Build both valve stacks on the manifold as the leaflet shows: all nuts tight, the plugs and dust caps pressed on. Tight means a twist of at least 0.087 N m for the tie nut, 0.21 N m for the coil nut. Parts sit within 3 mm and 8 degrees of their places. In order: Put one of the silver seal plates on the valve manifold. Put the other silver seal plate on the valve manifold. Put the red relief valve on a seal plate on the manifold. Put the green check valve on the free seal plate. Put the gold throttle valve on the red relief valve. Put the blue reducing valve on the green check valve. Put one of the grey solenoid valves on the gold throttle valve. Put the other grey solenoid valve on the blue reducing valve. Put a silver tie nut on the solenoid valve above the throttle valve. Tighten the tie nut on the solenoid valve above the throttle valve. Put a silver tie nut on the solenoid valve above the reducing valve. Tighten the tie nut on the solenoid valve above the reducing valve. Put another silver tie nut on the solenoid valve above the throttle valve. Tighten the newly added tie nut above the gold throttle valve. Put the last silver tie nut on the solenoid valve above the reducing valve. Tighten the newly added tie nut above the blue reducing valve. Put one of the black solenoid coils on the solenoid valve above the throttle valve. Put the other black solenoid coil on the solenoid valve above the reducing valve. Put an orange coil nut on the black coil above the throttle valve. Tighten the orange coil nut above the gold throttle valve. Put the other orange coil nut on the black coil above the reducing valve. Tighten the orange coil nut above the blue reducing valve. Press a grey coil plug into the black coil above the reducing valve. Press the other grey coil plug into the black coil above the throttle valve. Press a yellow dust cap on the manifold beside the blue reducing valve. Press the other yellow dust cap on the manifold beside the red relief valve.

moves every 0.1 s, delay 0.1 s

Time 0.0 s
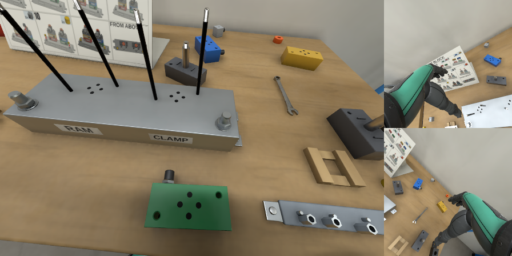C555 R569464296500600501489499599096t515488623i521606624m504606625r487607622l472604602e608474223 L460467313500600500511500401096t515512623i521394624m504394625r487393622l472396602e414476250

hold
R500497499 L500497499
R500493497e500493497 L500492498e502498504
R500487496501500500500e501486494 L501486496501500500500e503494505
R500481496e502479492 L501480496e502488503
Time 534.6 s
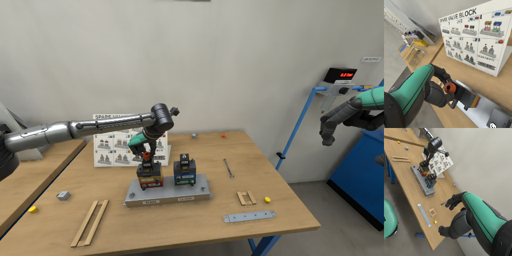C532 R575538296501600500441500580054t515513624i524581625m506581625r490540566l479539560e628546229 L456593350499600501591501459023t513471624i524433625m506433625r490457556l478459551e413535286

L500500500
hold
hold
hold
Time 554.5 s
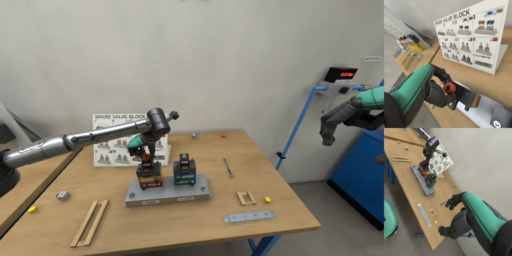C532 R575538296501600500441500580054t515513624i524581625m506581625r490540566l479539560e628546229 L455595349499600502580501440027t515474625i524432626m506432626r490460566l478461559e407544282

L499500499500556499500t501487496i499508498m500507497r500499499l501500499
L499499499500557499500t502473491i498515496m500515495r500500497l501500497
L499501499500557499500t503464484i498520493m499519492e466500467
L499500499500556499500t502466485r500500497
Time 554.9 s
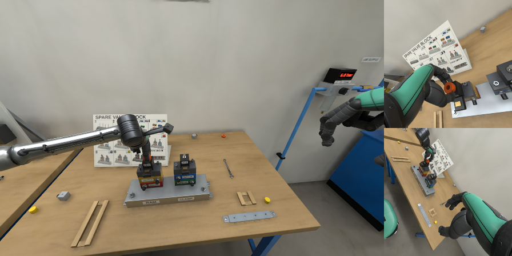C532 R575538296501600500441500580054t515513624i524581625m506581625r490540566l479539560e628547229 L455596349500600501512501401023t517472624i524434625m506433625r491460563l479461557e392542269

L499500499500552499500t502465485i497519494m499518493r500500497l500500498e482496479
L499500500500548499500l500500498
L500499500500545499500t502468486i496518494m500517493r500500497l500499498
L500499500500544499500t501471489i497516495m501515494r500500497l501499498
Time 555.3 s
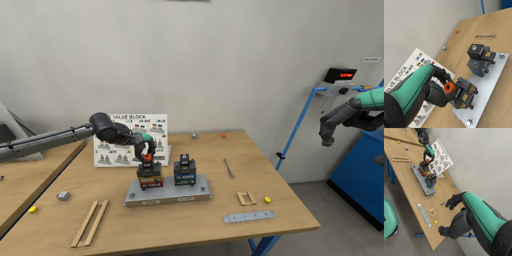C532 R575538296501600500441500580054t515513624i524581625m506581625r490540566l479539560e628547229 L455596349500600500445500417022t517471624i524434625m504434625r491460560l479460555e387542264

L500499500500544498500t500476491i498513496m501513495l500499498
L500499501500547498500t500478492m501511495r499499498l500499498e515509517
L500499501500550499500t499480494i499511497m501510497l500499498
L500499500500553500500t499481494
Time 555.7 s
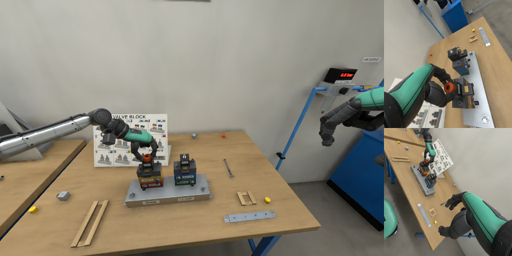C532 R575538296501600500441500580054t515513624i524581625m506581625r490540566l479539560e628546229 L455596349501600499405501468023t517472624i524434625m506434625r490459558l479459552e393546270

L500498500500554499500t499481494i498510497r500499499l500499499
L501498500500539499500t499482494m500510496
Lr500499499
Lt500479493r500498499
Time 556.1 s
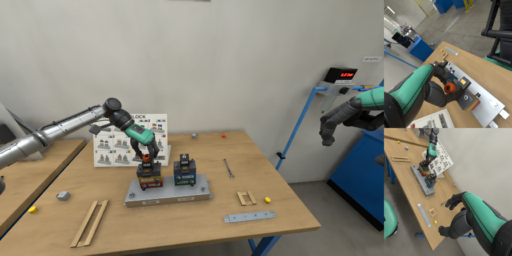C532 R575538296501600500441500580054t515513624i524581625m506581625r490540566l479539560e628546229 L455596349502600498402502521024t516473624i524434625m506434625r490459557l478458551e405548280

Lt500475492i498512497m500511496
Lt501473491i498513496m500512495
L501498500500501500500m500513495
L501498500500499500500t500483495i499508498m500508497
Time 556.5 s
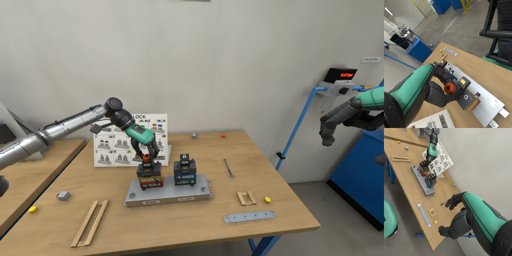C532 R575538296501600500441500580054t515513624i524581625m506581625r490540566l479539560e628546229 L455596349501600498402502521023t516472624i524434625m506434625r490457556l478458551e405548280

L500498500500494500500t500497500i500501500m500501500e493496495
L500499499500483500500t500501500i500499500m500499500
L500499499500465501500t500501500i499498500m500498500
L500500499500451501500t500501499i499498499
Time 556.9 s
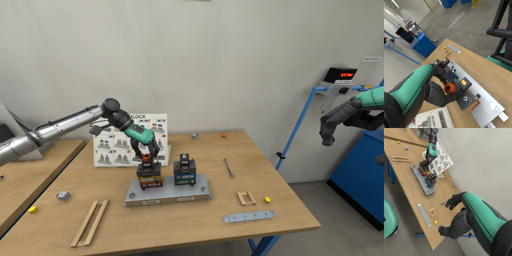C532 R575538296501600500441500580054t515513624i524581625m506581625r490540566l479539560e628546229 L455595349501600499400501496028t515475625i524433626m506432626r490457556l478458551e398547275

L499501499500447500500t500501500i500497500m500498500e466490468
L499501499501449500500t500507500i500493500m500493500r500502502l500501502
L500500499501453500500t500508500i500492500m500493500r500501504l500501503
L501500499501455500500t500506500r500503504l501502505
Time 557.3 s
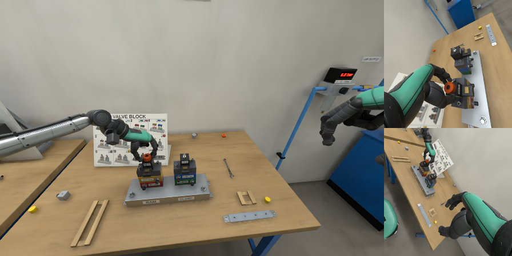C532 R575538296501600500441500580054t515513624i524581625m506581625r490540566l479539560e628546229 L455595349501600500428501431039t515480624i524426625m506426626r490458558l478459553e388542265

L501501499500455500500r500501506l500501503e497500496
L500500500500453500500r500500504e503511503
L500501500500451501500r500500504l501502503
L500500501501447501500
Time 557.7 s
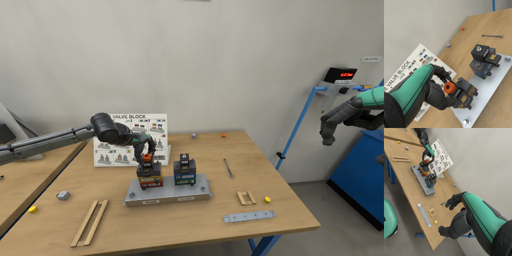C532 R575538296501600500441500580054t515513624i524581625m506581625r490540566l479539560e628546229 L455595348502600500486501401044t515483624i524423625m506424626r490459564l478460556e388544265

L501500501500445501500t500498500i500502500m500501500r500500503l501501503
L501500501500443501500t500494499m500503499r500500501
L501500500500443502500t500497500i500502500m500503500r500500501e540502534
L501500500499443502500t500496500i500504500m500504500
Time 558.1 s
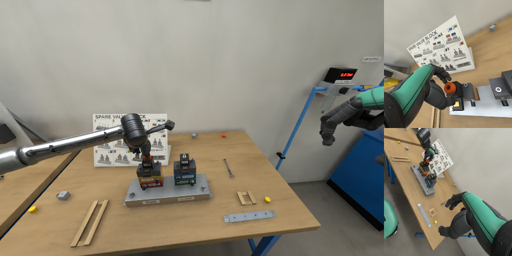C532 R575538296501600500441500580054t515513624i524581625m506581625r490540566l479539560e628546229 L455595349502600502561501421038t515479624i524425625m506426625r490460566l479461559e400545277

L500499500499450502500t500494500i500508500m500507500e542500527
L500500499t500491500i500510500m500505500
L499499499499501501500t500496500i500504500m500505500
L499500499499529501500t499500500i500499500m500500499
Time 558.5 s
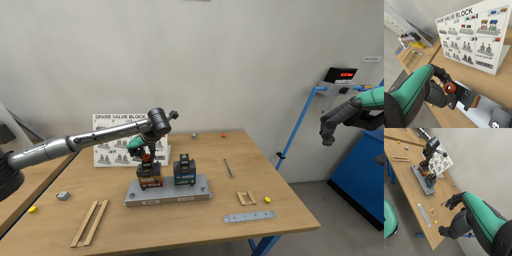C532 R575538296501600500441500580054t515513624i524581625m506581625r490540566l479539560e628546229 L455595349500600502587501451027t515474624i524432626m506431626r490460566l479461559e409545283

L499501499500548500500t501488496i499507498m500508497r500500499l500499499e464494477
L499501498500555500500t502473491i498514496m500513495r500500497l500500498
L499500499500557500500t504465485i498519494m499517493l500500497
L499500499500557499500t502467486r500500497l501500497e466497467
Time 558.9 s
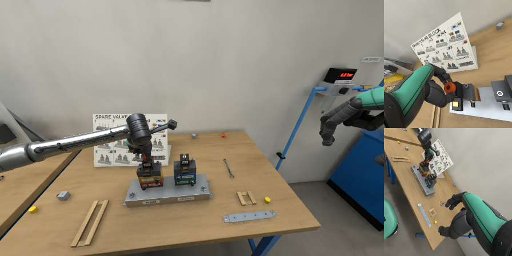C532 R575538296501600500441500580054t515513624i524581625m506581625r490540566l479539560e628546229 L455596349500600501532501405023t517472624i524434625m506433625r490460564l479461557e395544273

L499500499500556499500t502466486i497519494m499517493r500500497
L499500500500552499500r500500497l501499498e482495479
L500499500500548499500t502468486r500500497l500500498
L500499500500546499500t502470488i498517494m501515494r500500497l500500498
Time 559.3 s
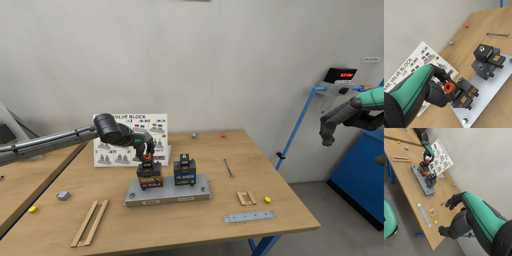C532 R575538296501600500441500580054t515513624i524581625m506581625r490540566l479539560e628546229 L455596349501600500459500409022t516471624i523434625m505434625r491460560l479460554e387542264

L500499500500546499500t501473490i498516495m501514495l500500498
L500499500500547499500t501475491i498514496m501513496r499499497l500499498
L500499500500549499500t500477492i498513496m500512496
L500499500500552499500t500479493i498512496m500511496e525508526
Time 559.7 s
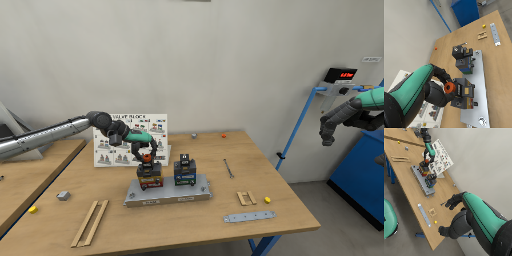C532 R575538296501600500441500580054t515513624i524581625m506581625r490540566l479539560e628546229 L455596349501600499411500454023t516472624i524434625m506433625r490459557l479460552e391546268

L500499500500555499500t500481494i498511497r500499499l500499499
L501498500500552499500t500486496i499508498m500508498
L501498500500530499500t500495499i500503499m500503499
L501498500500502500500t501500500i500499500m500499500r500501500l500501501
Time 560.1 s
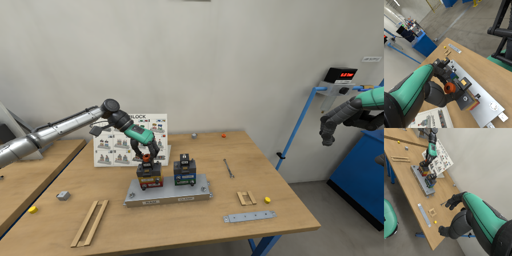C532 R575538296501600500441500580054t515513624i524581625m506581625r490540566l479539560e628546229 L455596349502600498401502517024t516474624i524434625m506434625r490459556l478459551e404548279

L500499499500473501500t500500499i500498500m500498500e476498481
L499500499500453501500t500500499i500497500m500497500
L499500498500447501500t500500499i500497500m500497500e463492466
L500500498501449500500t500505500i500494500m500494500r500500501l501500501
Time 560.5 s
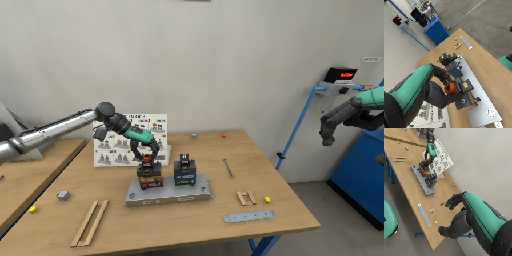C532 R575538296501600500441500580054t515513624i524581625m506581625r490540566l479539560e628546229 L455596349501600499407500464029t515475624i524431625m506430625r490460557l478460552e393546270

L501500499501452500500t500509500i500492500m500491499r500500504l501501504
L501500500501454500500t500507501i500494500m500493500r500501504l500501503e487485485
L501500500501455500500m500497500r500500506e494493493
L501500500501454500500m500501500l500500503e501509500
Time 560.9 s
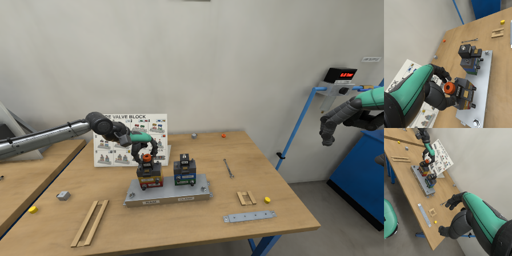C532 R575538296501600500441500580054t515513624i524581625m506581625r490540566l479539560e628546229 L455596349501600500449501414045t515483624i524424625m506422625r490460561l478461555e387542264

L500501499500452501500
L500499500500448501500r500500502l500499503
L501499501501445501500t500498500i500502500m500501500r500500502l501500503
L501499501501444501500t500495499l501500502
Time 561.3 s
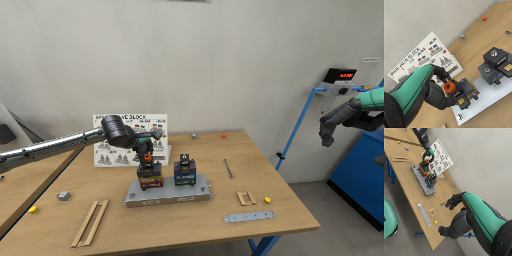C532 R575539296501600500441500580054t515513624i524581625m506581625r490540566l479539560e628547229 L455596349502600501519501402044t515483625i524424625m506424625r490460565l478460559e392546270

L501499500500443501500t500498500i500501500
L501500500499443502500t500496500i500505500m500504500e544504534
L501500500499445502500t500495500i500506500m500506500e545495531
L501500500499462502500t500490500i500511500m500511500e532491520
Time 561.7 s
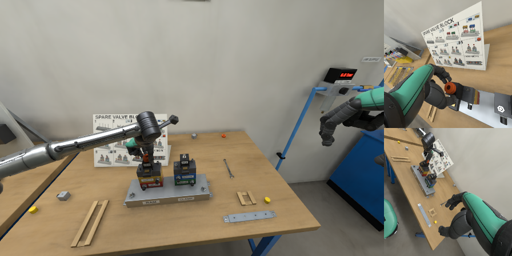C532 R575538296501600500441500580054t515513624i524581625m506581625r490540566l479539560e628546229 L455596349501600502584501446035t515478624i524428625m506428625r490460566l479461560e408546282

L501499499500483501500t500497500i499501500m500503500e515490509
Lt500493498i499504499m500502499r500500499l500500499
Lt501493498m500502499r500500497l500500498
L499500499t501490497i499508498m500506498l500500497
